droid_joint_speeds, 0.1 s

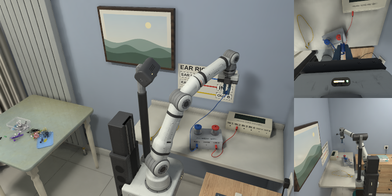R joints -54 18 54 0 107 -35, 352 411 380, 0 1 -100, 100 -1 0, 13. Torso joints 367. Base. Camera 467 -901 1144, -37 76 -53, 91 40 -6

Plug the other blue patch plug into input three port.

[0.03, 0.10, -0.09, 0.00, 0.00, -0.03, 1.00, 0.000, 0.000, 0.000, 0.00]
